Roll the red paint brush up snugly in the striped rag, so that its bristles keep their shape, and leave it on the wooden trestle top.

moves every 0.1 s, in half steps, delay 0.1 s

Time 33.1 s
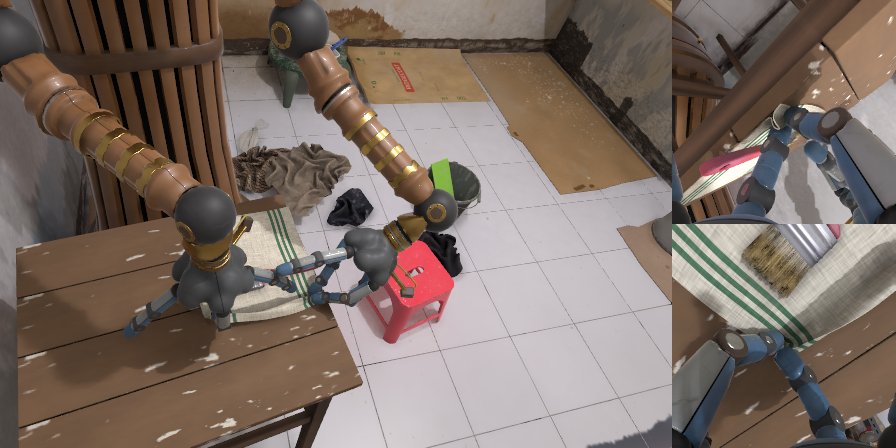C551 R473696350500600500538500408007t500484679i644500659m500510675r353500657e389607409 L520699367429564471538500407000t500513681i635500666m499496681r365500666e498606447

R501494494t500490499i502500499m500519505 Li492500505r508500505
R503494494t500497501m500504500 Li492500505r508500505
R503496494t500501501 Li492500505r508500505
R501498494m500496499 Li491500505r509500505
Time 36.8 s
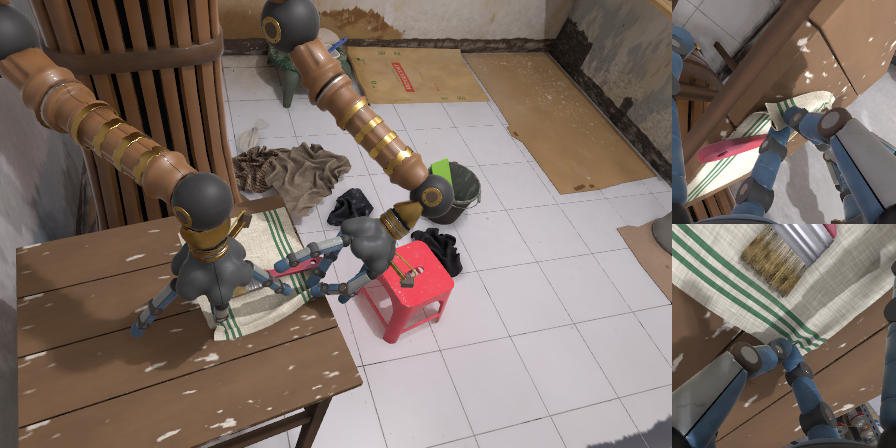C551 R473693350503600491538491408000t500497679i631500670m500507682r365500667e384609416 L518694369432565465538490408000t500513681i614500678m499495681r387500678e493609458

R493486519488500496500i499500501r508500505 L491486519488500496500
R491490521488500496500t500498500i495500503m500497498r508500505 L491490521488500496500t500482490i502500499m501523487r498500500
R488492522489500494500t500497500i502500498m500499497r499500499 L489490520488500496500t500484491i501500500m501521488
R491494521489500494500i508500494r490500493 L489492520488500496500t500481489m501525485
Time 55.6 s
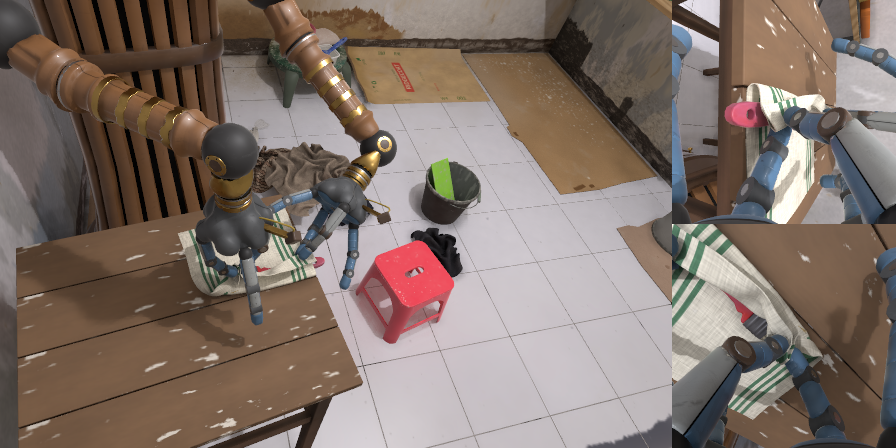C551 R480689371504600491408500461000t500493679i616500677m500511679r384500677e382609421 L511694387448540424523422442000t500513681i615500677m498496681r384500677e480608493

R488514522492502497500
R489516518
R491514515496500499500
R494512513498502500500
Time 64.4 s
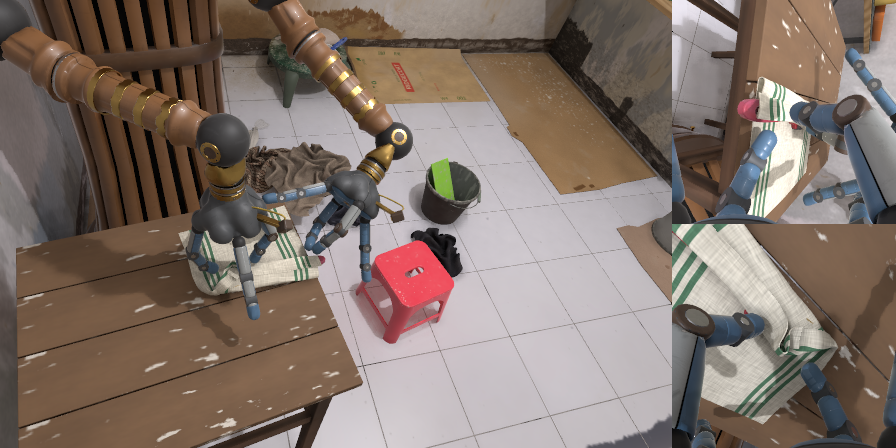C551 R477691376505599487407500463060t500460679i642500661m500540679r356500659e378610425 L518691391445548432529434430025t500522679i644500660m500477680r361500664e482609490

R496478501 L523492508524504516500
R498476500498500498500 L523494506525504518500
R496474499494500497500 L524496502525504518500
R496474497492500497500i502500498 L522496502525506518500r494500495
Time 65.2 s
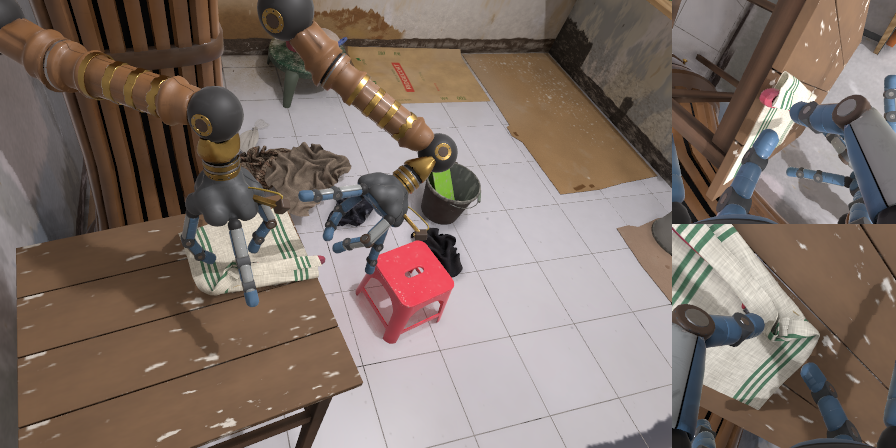C551 R477680374509597480407500462060t500460679i644500660m500540679r356500659e374610429 L528690393428551453539473412024t500522679i644500660m500478679r360500663e494609463

R502478490492500499500 L511498492522506514500r495500496
R502480488492500497500 L509498493518504511500r496500496
R500482490492500497500 L505498493516504511500
R499484492494500497500 L503498492515504509500
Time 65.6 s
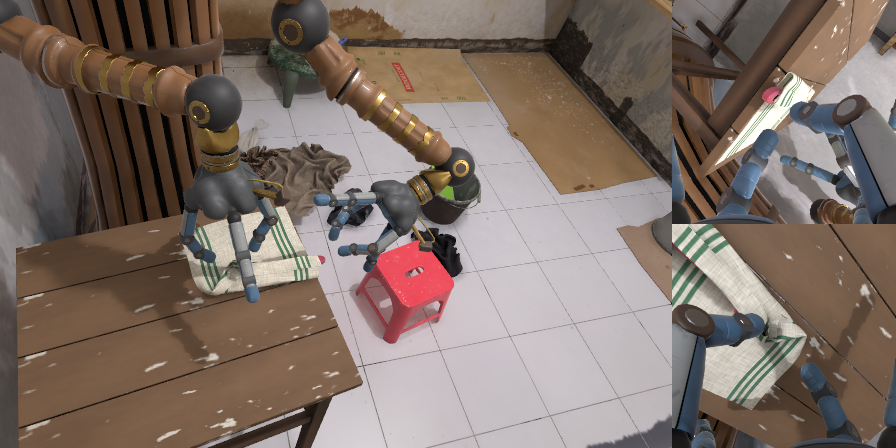C551 R477676372511596474407500462060t500460679i644500660m500540679r356500659e373610429 L531690392421548462539491408024t500522679i644500660m500478679r356500659e501607452

R499486494496500497500 L503498492513502506500
R499490496496500499500 L501498496509502506500
hold
hold
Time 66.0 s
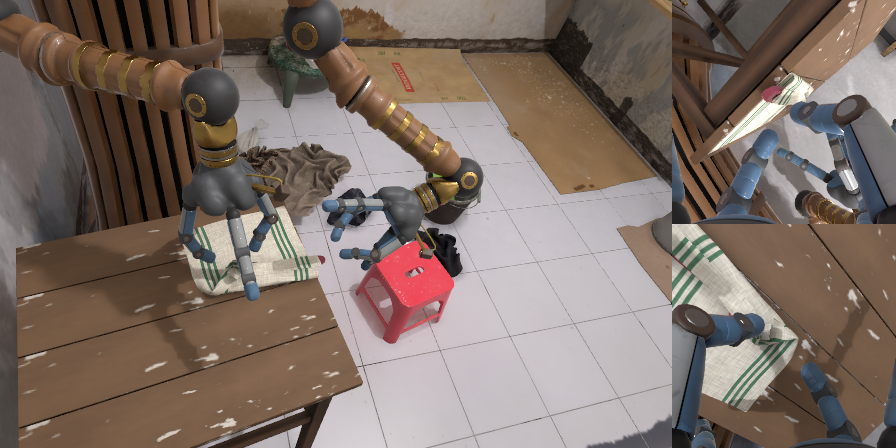C551 R478673370512595471407500462060t500460679i644500660m500540679r356500659e373610430 L532690390418546467538500407024t500522679i644500660m500478679r354500657e505605447

hold
hold
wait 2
Re502508498 Le494508499
hold
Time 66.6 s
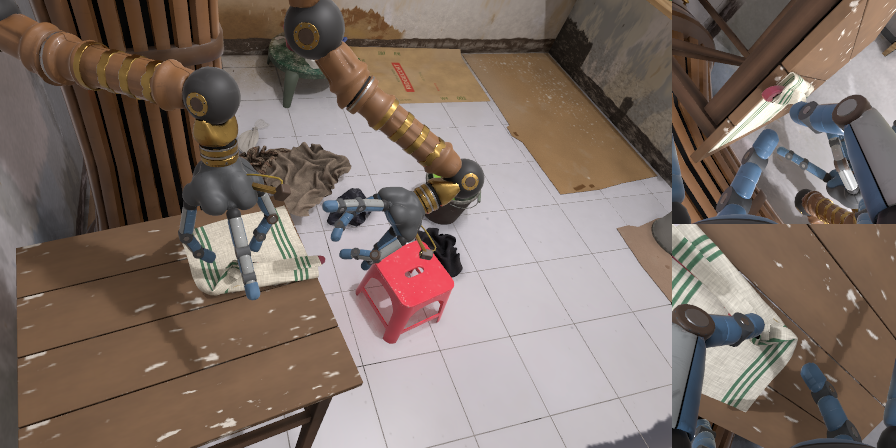C551 R478673370511595471407500462060t500460679i644500660m500540679r356500659e373611430 L531690390418547467537500407024t500522679i644500660m500478679r354500657e505606447

Re504512499 Le494512501
hold
Re502514498 L498498502e496516510
Le499520518
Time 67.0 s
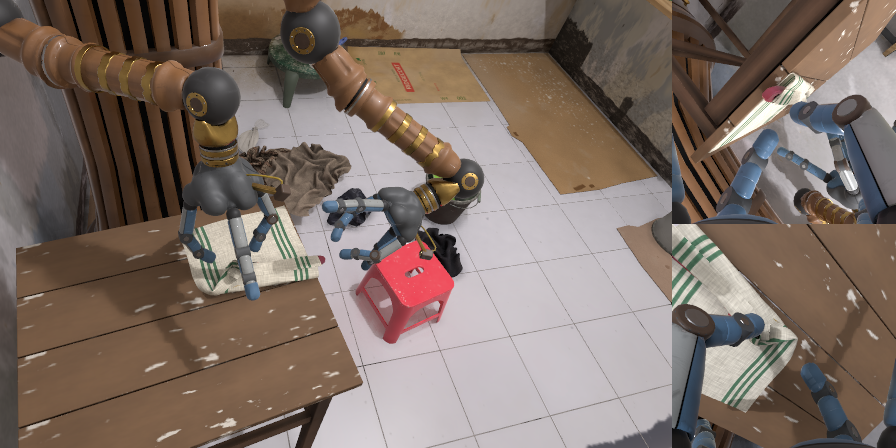C551 R477673370511595471407500462060t500460679i644500660m500540679r356500659e373613430 L531690390418547467537500407024t500522679i644500660m500478679r354500657e503608449

Le499520520
Re505514497 Le501516518
Re505514497 Le501518518
Le501518518
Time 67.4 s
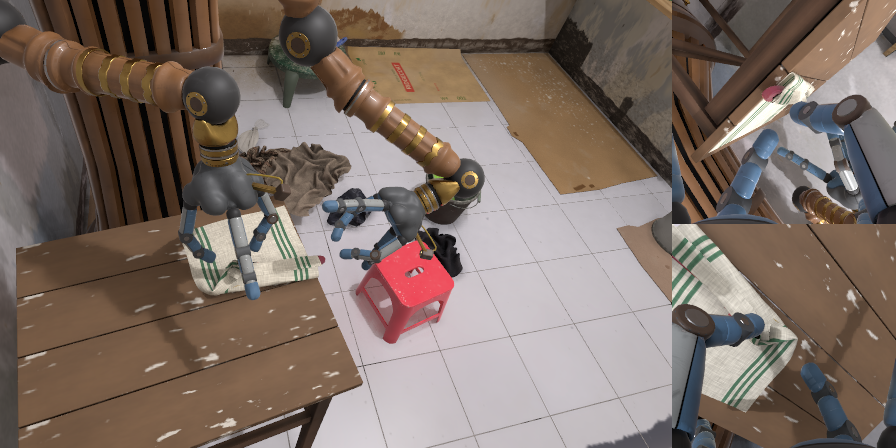C551 R477673370511595471407500462060t500460679i644500660m500540679r356500659e373617430 L531690390418547467537500407024t500522679i644500660m500478679r354500657e503613453

Le501516516
Le502516514
Le502514512
Le502514512
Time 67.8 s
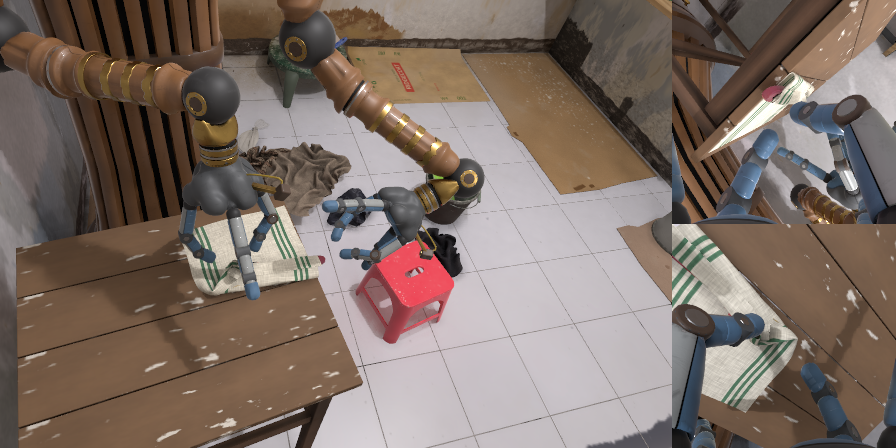C551 R477673370512595471407500462060t500460679i644500660m500540679r356500659e373620429 L531690390418547467537500407024t500522679i644500660m500478679r354500657e503617457

hold
Re503510496 Le503510509
hold
hold
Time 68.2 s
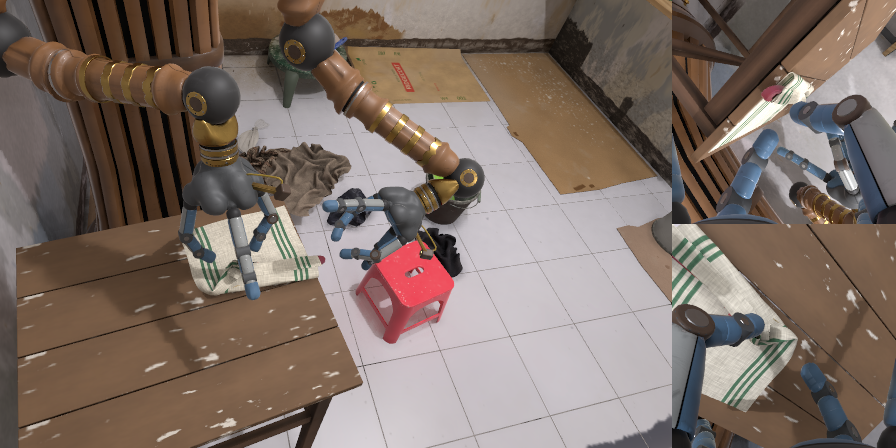C551 R477673370512595471407500462060t500460679i644500660m500540679r356500659e374622429 L532690390418547467537500407024t500522679i644500660m500478679r354500657e503619459

Re503506496 Le501506504
hold
hold
hold
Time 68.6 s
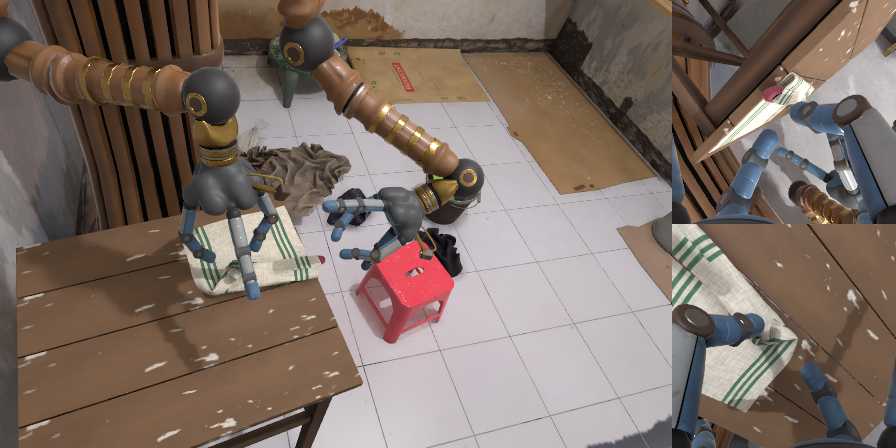C551 R478673370512595471407500462060t500460679i644500660m500540679r356500659e374623429 L532690390418547467538500407024t500522679i644500660m500478679r354500657e503620460

hold
Lt500502500i503500497m500498500
Lt500517505i497500502m500483505r507500505
Lt500543508i484500511m500452508r519500514
Lt500569503i474500515m500429503r529500518
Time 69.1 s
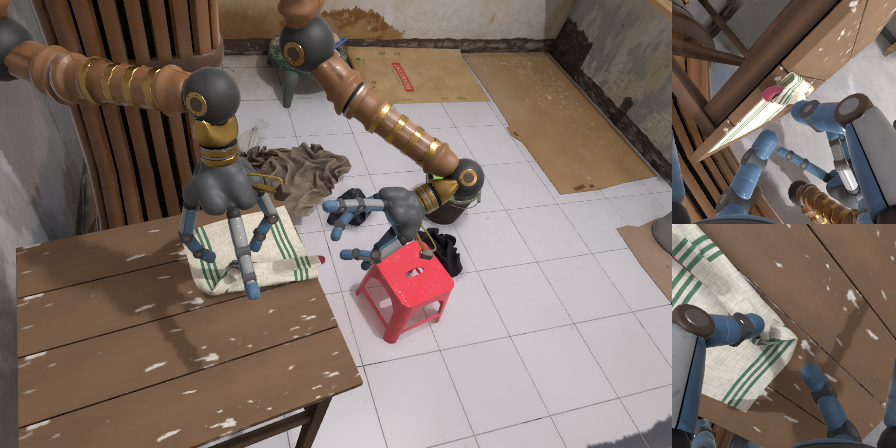C551 R478673370511595471407500462060t500460679i644500660m500540679r356500659e374623429 L532690390418547467538500407045t500533682i639500664m500468682r359500661e503620460

Lt500563496i480500511m500432495r528500516
Lt500541492i487500505m500456491r519500509
Lt500520494i492500502
Lt500509497
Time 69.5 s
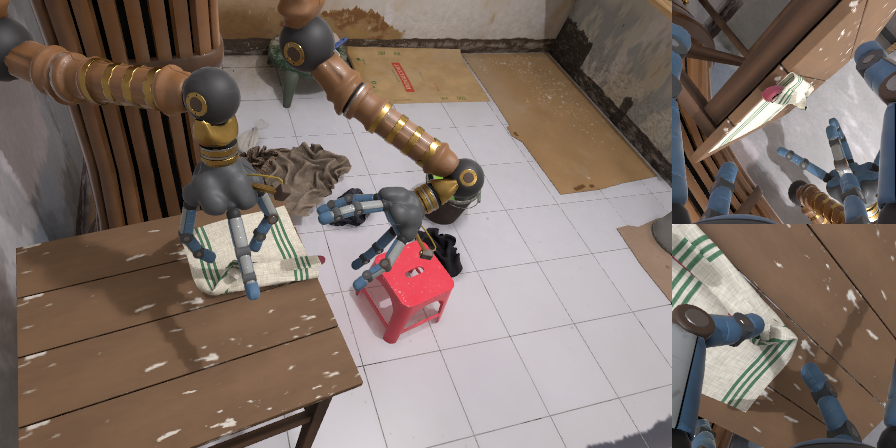C551 R478673370511595471407500462060t500460679i644500660m500540679r356500659e374623429 L532690390418547467538500407191t500605681i614500678m500394681r389500678e503620460

hold
Lt500501500
Lt500499500
Le505500507
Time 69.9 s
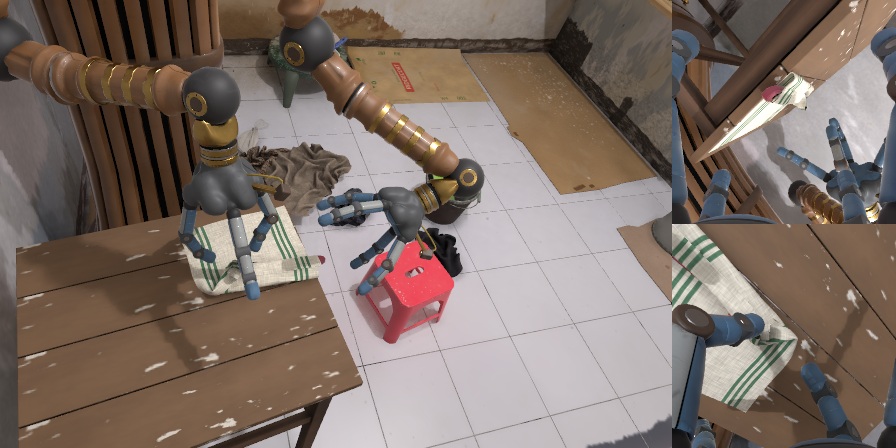C551 R478673370511595471407500462060t500460679i644500660m500540679r356500659e374623429 L532690390418547467538500407195t500611679i610500679m500390679r390500679e503620460

Lt500499500
Le507498509
hold
Le508498511
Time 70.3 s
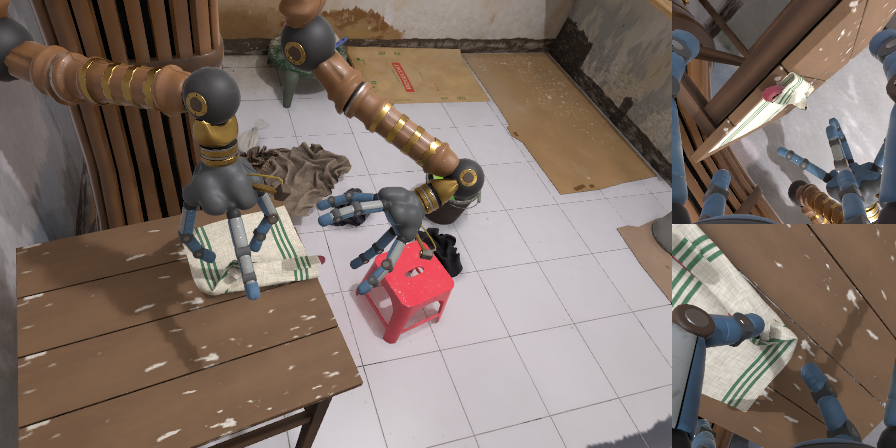C551 R478673370511595471407500462060t500460679i644500660m500540679r356500659e374623429 L532690390418547467538500407195t500610679i610500679m500390679r390500679e504620462

hold
Le508500511
hold
Le508498511
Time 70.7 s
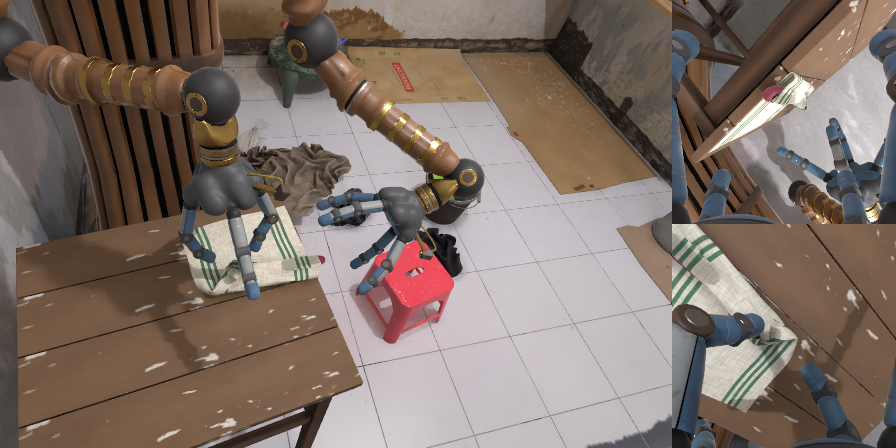C551 R478673370511595471407500462060t500460679i644500660m500540679r356500659e374623429 L532690390418547467537500407195t500610679i610500679m500390679r390500679e505620464

hold
Le510498512
hold
Le512498514
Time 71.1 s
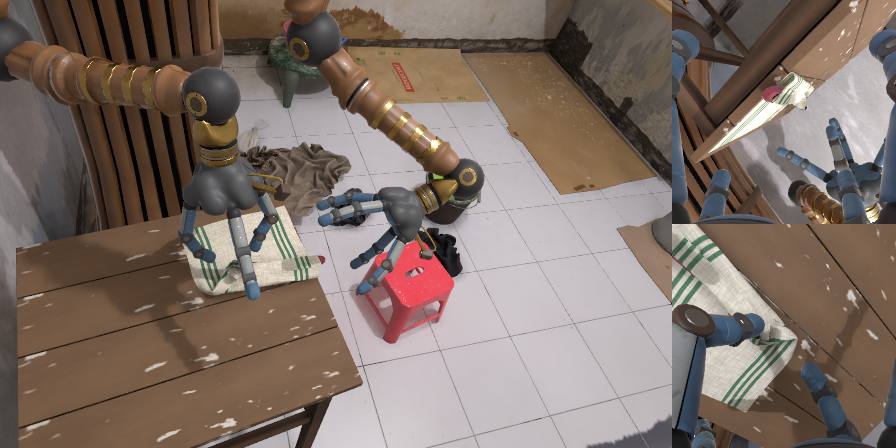C551 R478673370511595471407500462060t500460679i644500660m500540679r356500659e374623429 L531690390418547467537500407195t500610679i610500679m500390679r390500679e507620466

hold
Le514496514
Le515496517
Le515496517
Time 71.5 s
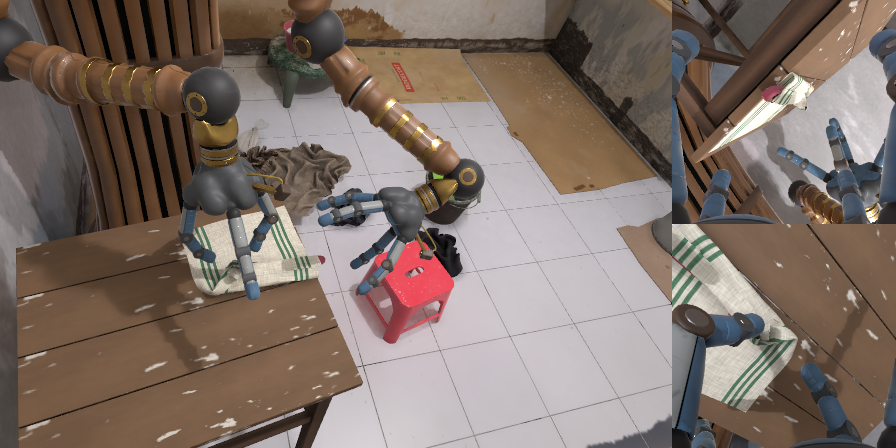C551 R478673370511595471407500462060t500460679i644500660m500540679r356500659e374623429 L531690390418547467537500407195t500610679i610500679m500390679r390500679e509620470

Le515496517
Le517494519
Le519494519
Le523492522
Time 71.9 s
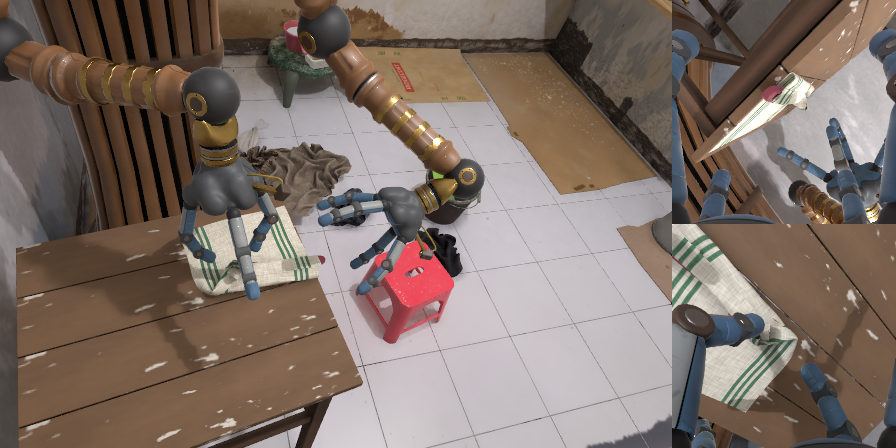C551 R478673370511595471407500462060t500460679i644500660m500540679r356500659e374623429 L531690390418547467537500407195t500610679i610500679m500390679r390500679e513619474

Le525492522
Le525490522
Le529490523
Le532488526
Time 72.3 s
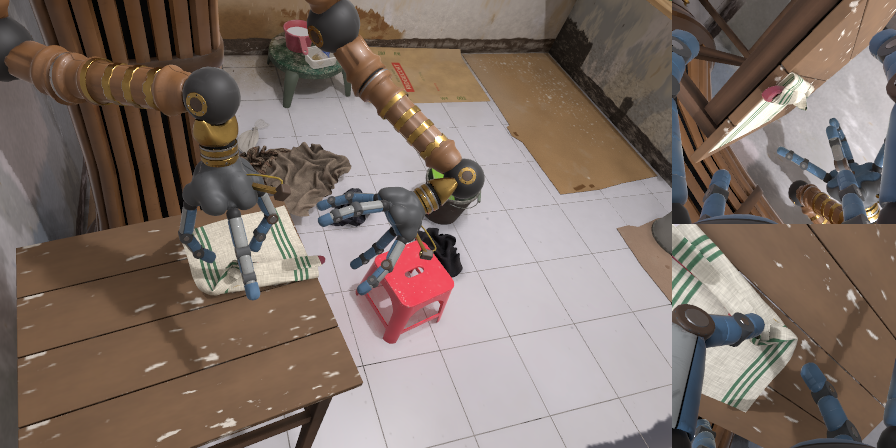C551 R478673370511595471407500462060t500460679i644500660m500540679r356500659e374623429 L531690390418547467537500407195t500610679i610500679m500390679r390500679e518617479

Le532486526
Le535484524
Le539482523
Le539480523
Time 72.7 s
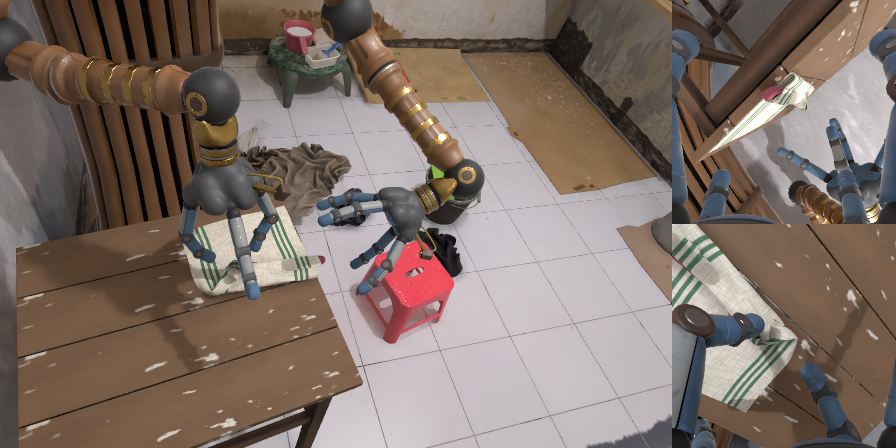C551 R478673370511595471407500462060t500460679i644500660m500540679r356500659e374623429 L531690390418547467537500407195t500610679i610500679m500390679r390500679e526614484

Le541478521
Le541476519
Le542474515
Le542474513
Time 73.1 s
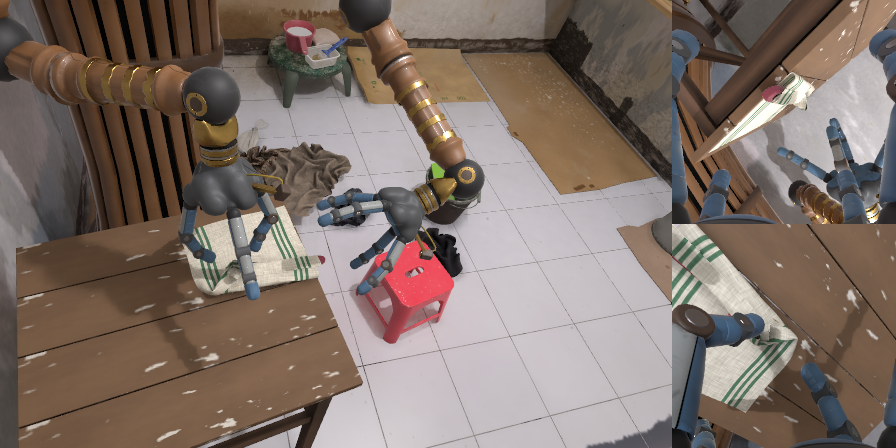C551 R478673370511595471407500462060t500460679i644500660m500540679r356500659e374623429 L531690390418547467537501407195t500610679i610500679m500390679r390500679e535609489

Le543474511
Le543472509
Le544470505
Le542470501
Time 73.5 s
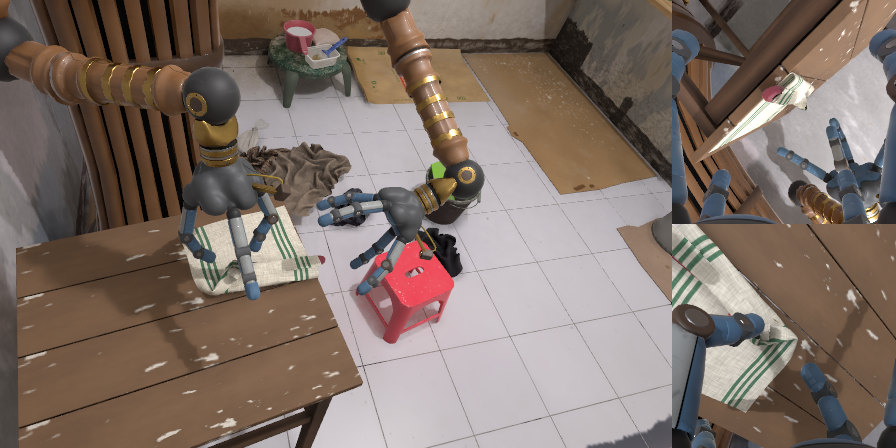C551 R478673370511595471407500462060t500460679i644500660m500540679r356500659e374623429 L531690390418547467537500407195t500610679i610500679m500390679r390500679e545602491

Le541470499
Le541468497
Le531474495
hold
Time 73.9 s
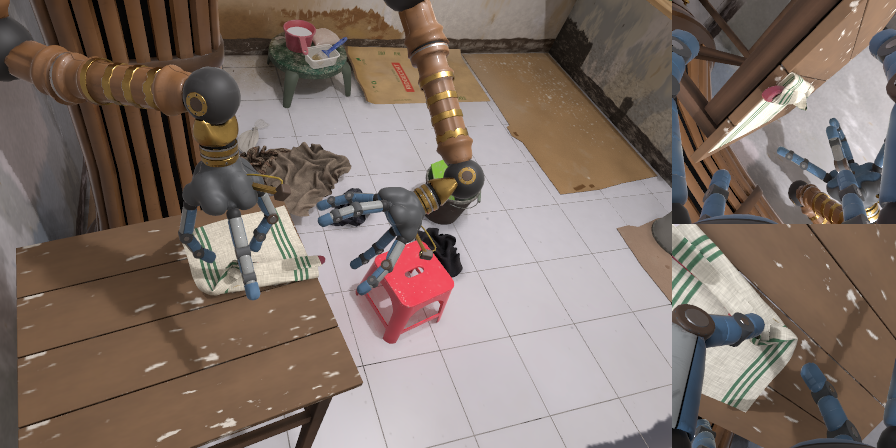C551 R478673370511595471407500462060t500460679i644500660m500540679r356500659e374623429 L532690390418547467537500407195t500610679i610500679m500390679r390500679e553596490

hold
hold
hold
Re505506497 Le504504503
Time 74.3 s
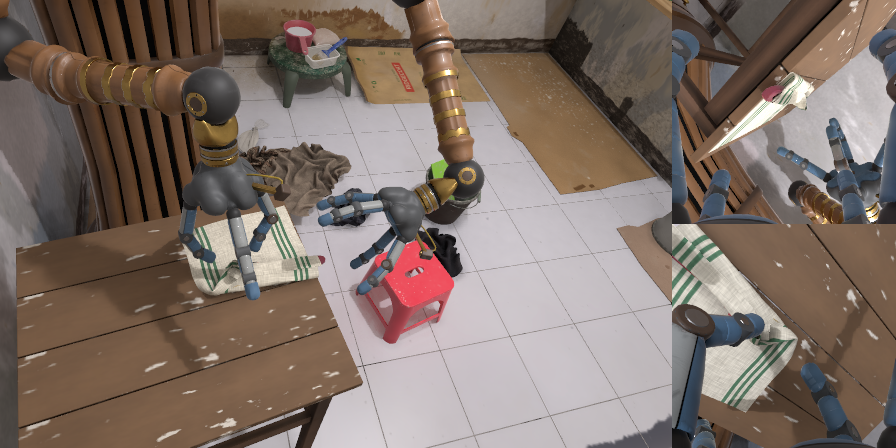C551 R477673370511595471407500462060t500460679i644500660m500540679r356500659e374623429 L531690390418547467537500407195t500610679i610500679m500390679r390500679e553596490

Re505514497 Le505508507
Re507518495 L498496502e506512511
R498496502e507522495 Le506514513
Re507526493 Le506516513
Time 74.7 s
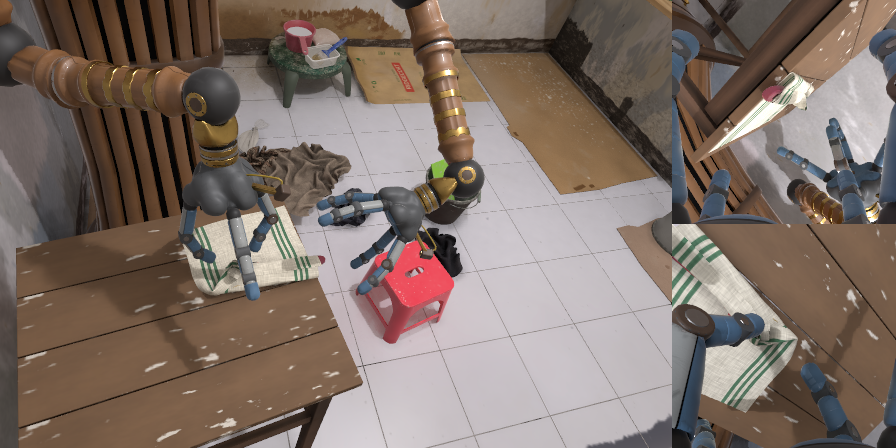C551 R478673370512595471407500462060t500460679i644500660m500540679r356500659e374627429 L532690390418547467538500407195t500610679i610500679m500390679r390500679e554598493

Re510530491 L498496500500500500500e508520513
Re511534492 Le510522516
R498498500e512538490 L498498502e510524516
Re514538488 Le510526516
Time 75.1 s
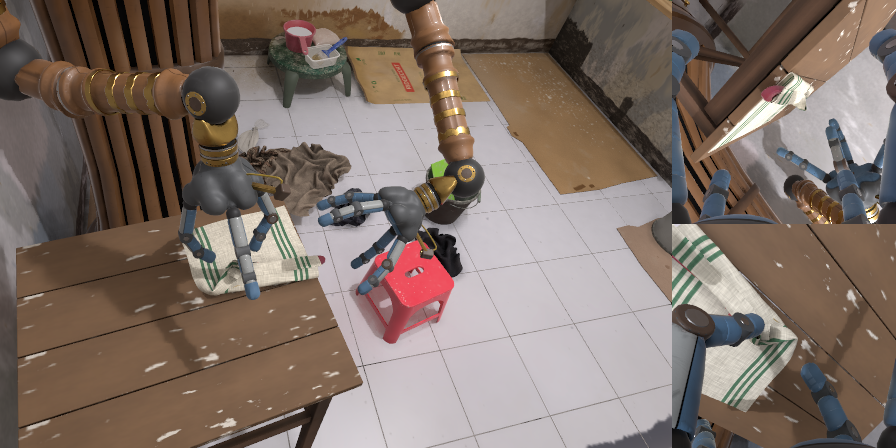C551 R478673370512595471407500462060t500460679i644500660m500540679r356500659e375634427 L531690390418547467538500407195t500610679i610500679m500390679r390500679e556603497

Re514538488 Le510526516
Re514538488 Le510526514
Re516538486 Le510526514
Re516538486 Le508526513
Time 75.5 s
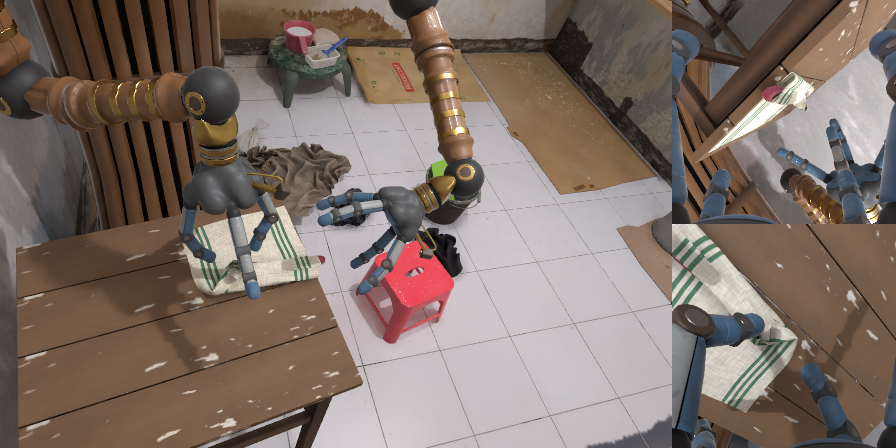C551 R478673370512595471407500462060t500460679i644500660m500540679r356500659e378643425 L532690390418547467538500407195t500610679i610500679m500390679r390500679e559608501

Re516538486 Le508526513
Re519538485 Le508526511
Re519538485 Le508526511
R498500500e519538485 Le509526510
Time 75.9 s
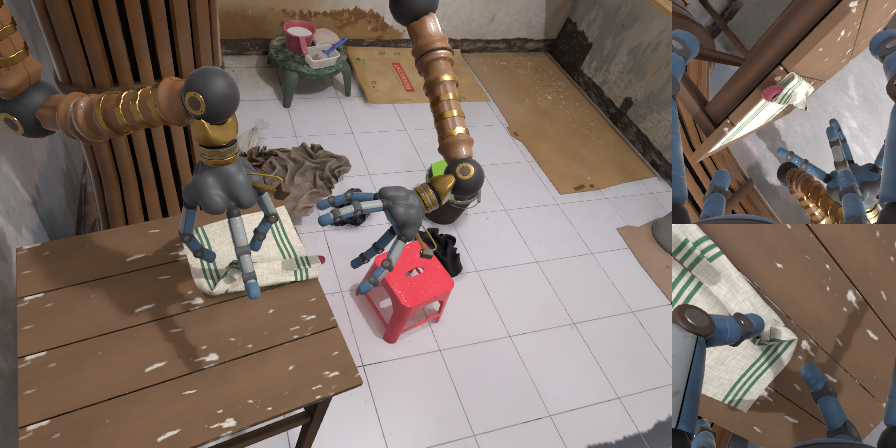C551 R478673370512595471407500462060t500460679i644500660m500540679r356500659e381652423 L532690390418547467538500407195t500610679i610500679m500390679r390500679e560614505

Re517532485 Le509524508
Re516526486 L498500502e505518505
R496500499e512520490 Le504516503
Re510516491 Le504514503
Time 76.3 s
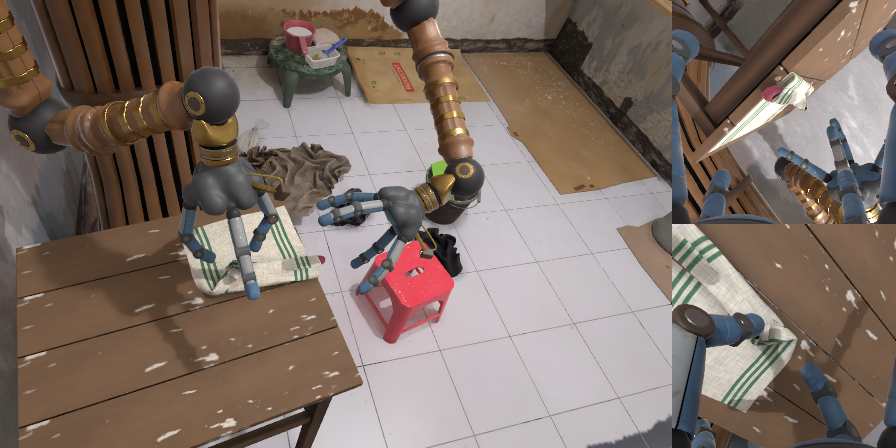C551 R478673370512595471407500462060t500460679i644500660m500540679r356500659e384658421 L532690390418547467538500407195t500610679i610500679m500390679r390500679e562618507

hold
hold
hold
hold
L498504500499500504500t500497500i498500500m500503500r502500500e503504492
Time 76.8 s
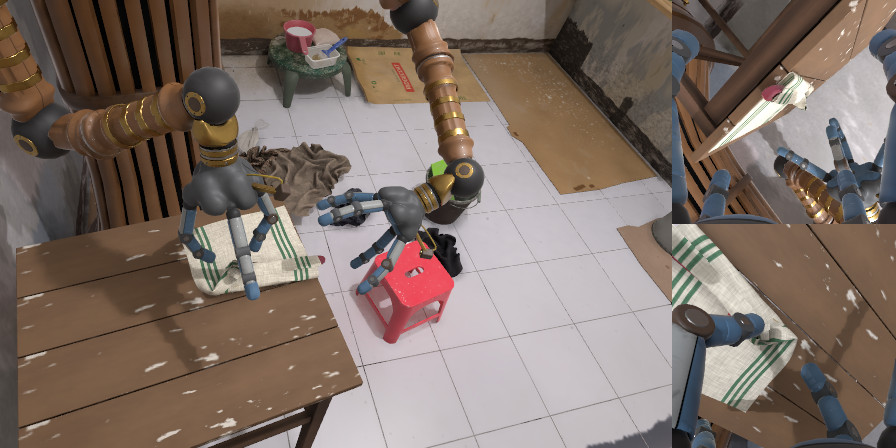C551 R477673370511595471407500462060t500460679i644500660m500540679r356500659e384659420 L531690390418547467538500407195t500610679i610500679m500390679r390500679e562619507

L498508500497502506500t500492500i492500500m500508500r508500500e506502489
L498508502497502508500t500488500i488500500m500512500r511500500e507500485
L498506502496500510500t500490500i489500500m500512500r511500500e507500485
L498508502496502512500t500492500i489500500m500512500r511500500e505504483
